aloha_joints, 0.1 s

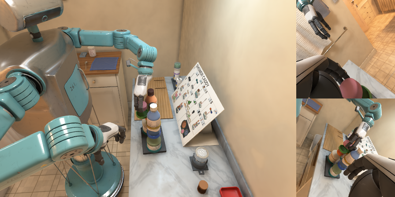R joints 103 98 -85 117 119 -74 -41, 334 -379 321, 1 0 -100, 50 87 0, 73, tips 15 3 124, 21 90 126, 4 90 125. L joints 90 3 -82 73 105 -66 -35, 429 -121 269, -1 1 -100, 20 98 0, 44, tips 15 -17 124, 22 -76 126, 4 -76 125. Torso joints 400. Base. Camera 448 -691 787, 2 76 -65, 100 -5 -3
[1.570, 0.050, -1.427, 1.280, 1.831, -1.151, -0.612, 0.46, 0.015, -0.017, 0.124, 0.022, -0.076, 0.126, 0.004, -0.076, 0.125, 1.792, 1.711, -1.481, 2.050, 2.079, -1.292, -0.709, 0.76, 0.015, 0.003, 0.124, 0.021, 0.090, 0.126, 0.004, 0.090, 0.125, 0.400, 0.000, 0.000, 0.000]

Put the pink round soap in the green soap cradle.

[1.533, 0.050, -1.444, 1.281, 1.801, -1.127, -0.627, 0.30, 0.016, -0.027, 0.123, 0.021, -0.068, 0.125, 0.004, -0.073, 0.125, 1.792, 1.712, -1.481, 2.049, 2.080, -1.292, -0.711, 0.76, 0.015, 0.003, 0.124, 0.021, 0.090, 0.126, 0.004, 0.091, 0.125, 0.401, 0.000, 0.000, 0.000]
